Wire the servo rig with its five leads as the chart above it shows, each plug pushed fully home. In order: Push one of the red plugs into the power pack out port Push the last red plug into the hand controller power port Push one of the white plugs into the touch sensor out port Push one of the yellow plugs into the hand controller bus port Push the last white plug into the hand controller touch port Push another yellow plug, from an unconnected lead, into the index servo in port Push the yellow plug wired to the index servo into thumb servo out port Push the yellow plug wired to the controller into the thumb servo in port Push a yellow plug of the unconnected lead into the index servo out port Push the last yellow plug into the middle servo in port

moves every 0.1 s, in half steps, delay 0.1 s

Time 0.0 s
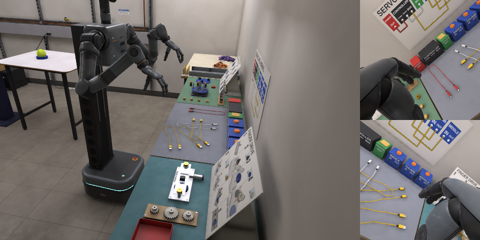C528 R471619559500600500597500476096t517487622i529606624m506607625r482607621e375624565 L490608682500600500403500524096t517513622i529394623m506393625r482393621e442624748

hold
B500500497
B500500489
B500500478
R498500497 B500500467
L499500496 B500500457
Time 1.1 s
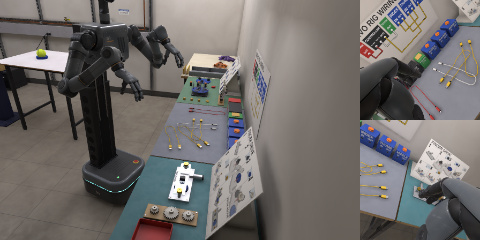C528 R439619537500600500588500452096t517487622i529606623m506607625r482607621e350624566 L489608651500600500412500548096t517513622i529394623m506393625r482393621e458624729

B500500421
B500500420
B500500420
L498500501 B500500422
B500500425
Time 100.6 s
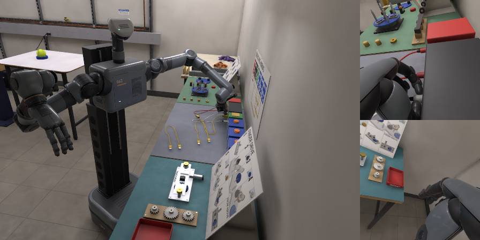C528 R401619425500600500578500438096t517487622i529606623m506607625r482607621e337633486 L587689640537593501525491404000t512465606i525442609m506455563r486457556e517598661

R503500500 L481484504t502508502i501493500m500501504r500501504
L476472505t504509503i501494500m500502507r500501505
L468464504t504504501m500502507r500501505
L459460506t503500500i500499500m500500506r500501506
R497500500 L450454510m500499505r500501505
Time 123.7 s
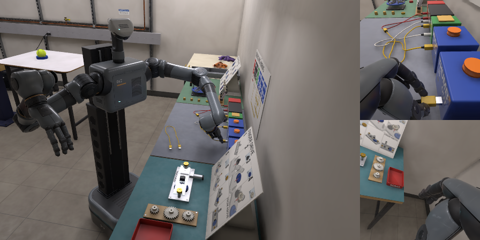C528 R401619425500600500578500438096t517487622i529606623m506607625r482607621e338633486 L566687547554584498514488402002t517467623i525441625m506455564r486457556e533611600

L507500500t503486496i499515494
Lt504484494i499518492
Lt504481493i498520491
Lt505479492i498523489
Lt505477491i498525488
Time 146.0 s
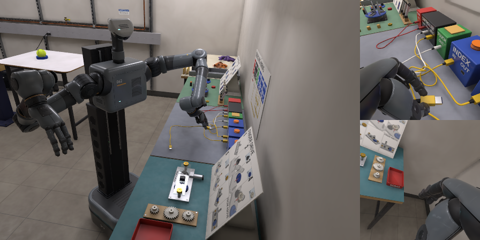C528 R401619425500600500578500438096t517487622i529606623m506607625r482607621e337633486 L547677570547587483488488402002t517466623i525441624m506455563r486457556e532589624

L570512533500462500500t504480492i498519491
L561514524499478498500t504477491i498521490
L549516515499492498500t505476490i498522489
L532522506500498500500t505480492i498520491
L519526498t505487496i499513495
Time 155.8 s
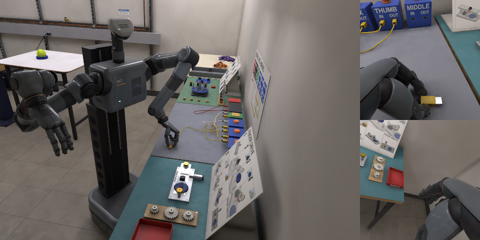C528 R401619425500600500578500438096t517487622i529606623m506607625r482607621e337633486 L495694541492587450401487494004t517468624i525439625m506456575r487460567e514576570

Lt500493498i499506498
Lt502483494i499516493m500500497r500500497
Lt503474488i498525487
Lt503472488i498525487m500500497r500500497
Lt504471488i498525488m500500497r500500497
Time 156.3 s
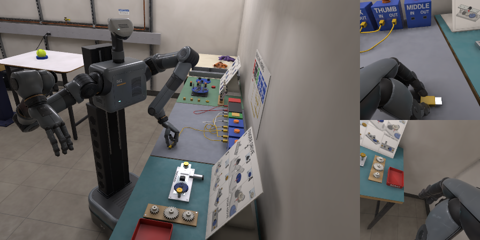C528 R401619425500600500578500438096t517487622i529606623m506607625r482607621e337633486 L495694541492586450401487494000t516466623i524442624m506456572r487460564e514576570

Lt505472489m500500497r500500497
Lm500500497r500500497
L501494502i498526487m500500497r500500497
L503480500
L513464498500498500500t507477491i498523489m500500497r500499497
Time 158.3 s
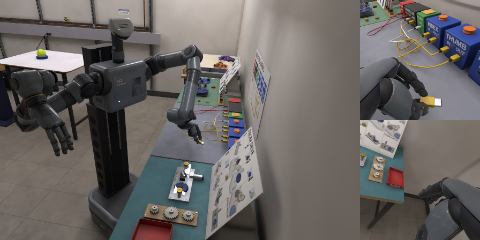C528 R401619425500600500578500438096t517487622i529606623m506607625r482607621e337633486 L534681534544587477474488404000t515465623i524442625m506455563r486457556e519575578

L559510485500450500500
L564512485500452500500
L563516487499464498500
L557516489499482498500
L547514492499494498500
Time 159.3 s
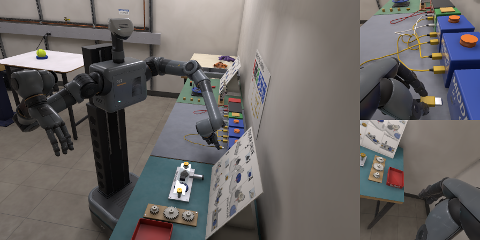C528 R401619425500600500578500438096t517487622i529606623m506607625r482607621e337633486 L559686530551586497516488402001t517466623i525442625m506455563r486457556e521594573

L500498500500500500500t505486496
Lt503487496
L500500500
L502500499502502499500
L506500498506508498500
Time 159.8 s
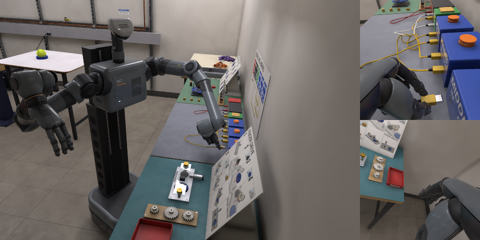C528 R401619425500600500578500438096t517487622i529606623m506607625r482607621e337632486 L559686530550586497516488402002t519467624i525441625m506455563r486457556e521594573

L509500498507508500500t502487496
L509500498504504499500
L507502500
hold
hold
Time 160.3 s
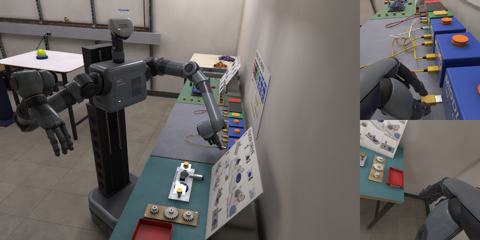C528 R401619425500600500578500438096t517487622i529606623m506607625r482607621e337632486 L561686529551586499512491401002t519466624i525441625m506455563r486457556e520596572

L500498500
L503498498
L508498497
L507498500t502487496
L507498500
L507500500
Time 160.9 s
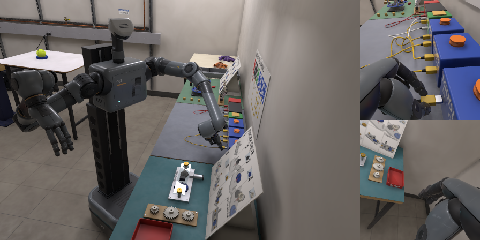C528 R401619425500600500578500438096t517487622i529606623m506607625r482607621e337632486 L562686529551586499512491401002t518466624i525441625m506455563r486457556e520596571

L508500501t502486496i499514495
L511502502t503483494i499517493
L513502500t504480493i499520492
L510502500t505479492i498523490
Lt507477491i498526488
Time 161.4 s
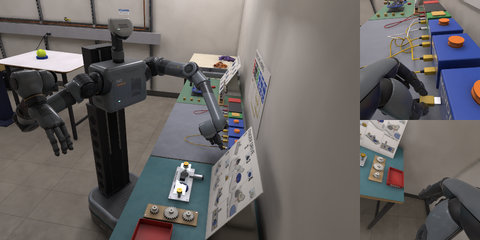C528 R401619425500600500578500438096t517487622i529606623m506607625r482607621e337632486 L564686529551586499512492401000t515464623i525441625m506455563r486457556e520596572

Lt507475489i498529485
hold
L506502498
L494502499t508476490i498528486
L484502502
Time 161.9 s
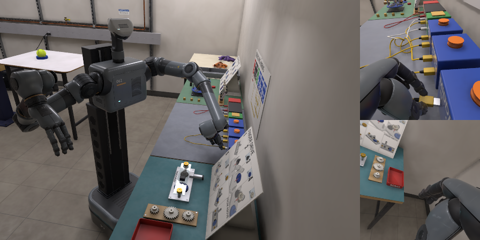C528 R401619425500600500578500438096t517487622i529606623m506607625r482607621e337633486 L564686530551586499512492401000t514463622i525441625m506455563r486457556e521597572

L484500505t509478491i498526487
L489498506t508485495i498519492
L498500504t508490497i499514494
L503502500
L504502499t505488497i499514495
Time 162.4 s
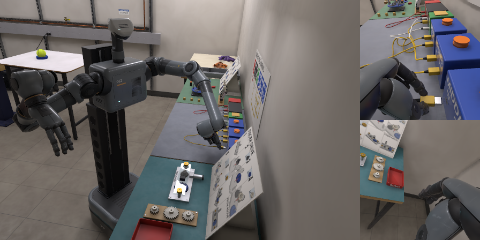C528 R401619425500600500578500438096t517487622i529606623m506607625r482607621e337632486 L561686530551586498512491401001t517465623i525441625m506455563r486457556e521595572

Lt503487496i499513495
hold
hold
L496498498500504500500
L492498496500510500500e495484496
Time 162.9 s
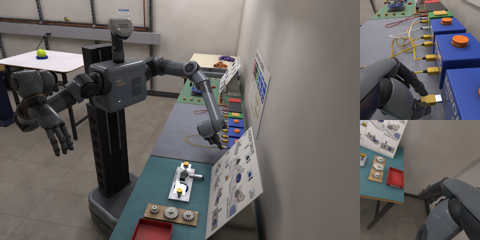C528 R401619425500600500578500438096t517487622i529606623m506607625r482607621e337632486 L562686530551586499512491401002t519467624i525441625m506455563r486457556e521595572

L496500495t502486496
L503498498
hold
hold
hold
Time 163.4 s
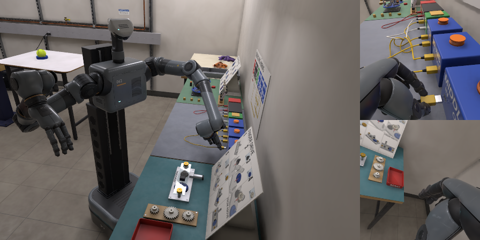C528 R401619425500600500578500438096t517487622i529606623m506607625r482607621e337633486 L561686529551586496507491401002t518467624i525441625m506455563r486457556e520594572

hold
L504500502
L507502502
L508502501
L508500501
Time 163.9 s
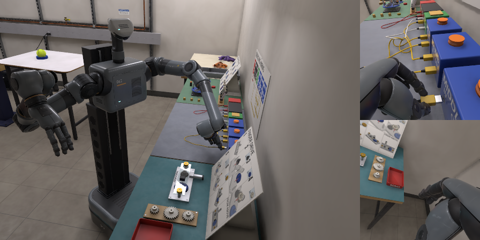C528 R401619425500600500578500438096t517487622i529606623m506607625r482607621e337633486 L562686530551586496507491401002t518467624i525441625m506455563r486457556e520594572

L507500500
L507500500
L508500497
L509498498
Lt503484495i499516494
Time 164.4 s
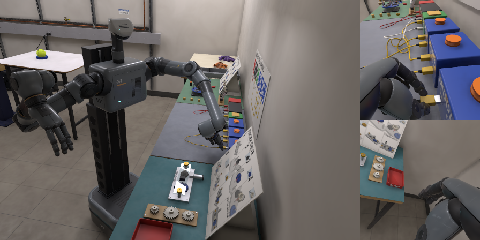C528 R401619425500600500578500438096t517487622i529606623m506607625r482607621e337633486 L564686529551586496507492401002t517466624i525441625m506455563r486457556e520595572

Lt503481493i499518492
Lt503479492i498521491
Lt504477491i498524489
L506500498t506473488i498527486
L511502494500488500500t506474489
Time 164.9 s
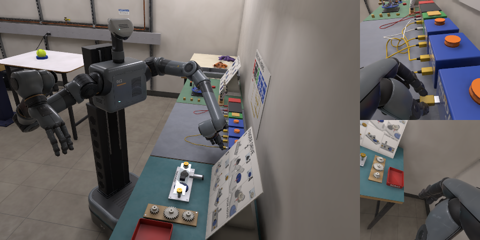C528 R401619425500600500578500438096t517487622i529606623m506607625r482607621e337633486 L564686530551586497508492401000t516465623i525441625m506455563r486457556e520595572

L513502490500474500500i498528486
L517504490500470500500
L520504490499472498500
L520504493499480498500
L521506494500488500500
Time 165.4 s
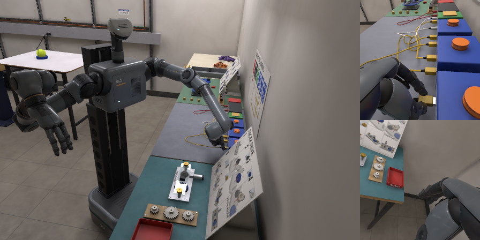C528 R400619425500600500578500438096t517487622i529606623m506607625r482607621e337633486 L566686528550586508530492405000t514462622i525440625m506455563r486457556e518603568

L522506496t510478491
L520506497
hold
Lt506477490i497528486
L516506498
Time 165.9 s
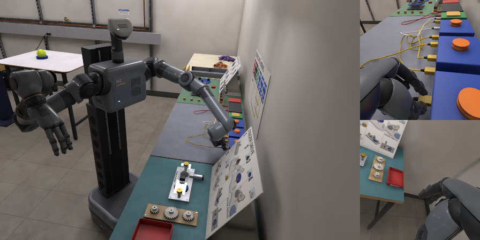C528 R400619425500600500578500438096t517487622i529606623m506607625r482607621e337633486 L567686528549586510533492406000t513462622i525440625m506455563r486457556e516608566

hold
L512506499t506483494i498522491
L503506500t503495499i499508498
L494504502t501501500i500499500
L491504502t501502500
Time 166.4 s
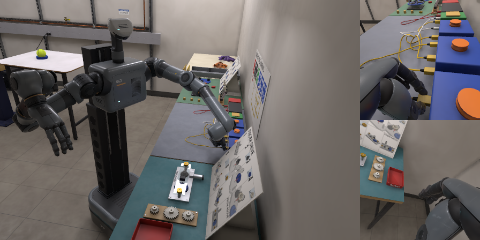C528 R401619425500600500578500438096t517487622i529606623m506607625r482607621e337633486 L567686528550586510533492406000t512462622i525439626m506455563r486457556e517607566

L490504500t500502500i500499500
L488500501t500502500i500498500
L487492502t501506500i501495499m500500502r500501502
L484480502t503511501i501491499m500501506r500501505
L478468504t503511501i500494499m500500506r500502508
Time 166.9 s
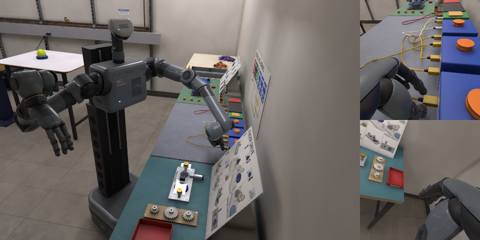C528 R401619425500600500578500438096t517487622i529606623m506607625r482607621e337633486 L564686528550586510533492406006t513467622i525434625m506455564r487458557e518604567

L469462506t503508501i500497500m500500506
L460460507t502504501m500500505r500501505
L449456509m500501505r500500503
L439450509i500501500
L440452510
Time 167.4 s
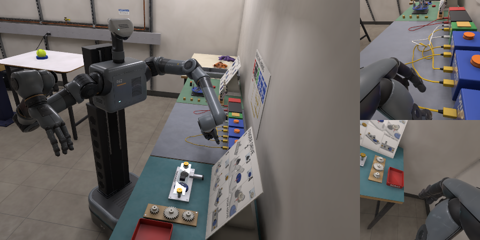C528 R401619425500600500578500438096t517487622i529606623m506607625r482607621e337633486 L553675530550586509532491406018t516477623i526430625m506456574r487460566e520592572

L447458513r500500501
L458466511
L469474506
L484486502
L494496502
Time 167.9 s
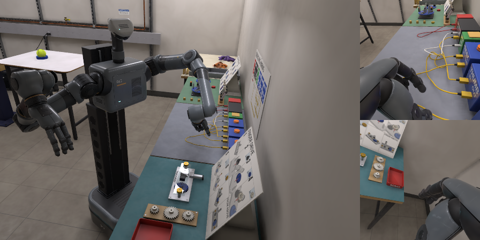C528 R401619425500600500578500438096t517487622i529606623m506607625r482607621e337633486 L542665532550586509533491406017t516477624i526430625m506456574r487460567e520581576

hold
hold
hold
hold
hold
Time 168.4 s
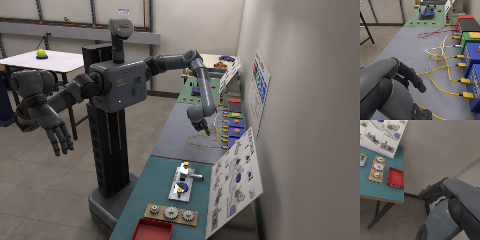C528 R401619425500600500578500438096t517487622i529606623m506607625r482607621e337633486 L541665532550586510533492406017t516477624i526430625m506456574r487460567e520581576

hold
hold
hold
hold
hold
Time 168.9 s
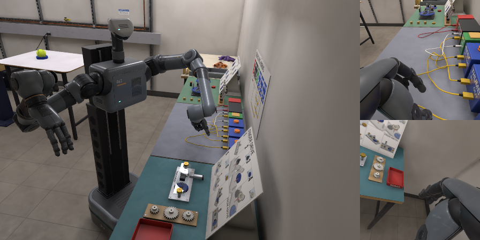C528 R401619425500600500578500438096t517487622i529606623m506607625r482607621e337633486 L541665532550586510533492406017t516477624i526430625m506456574r487460567e520581576

done
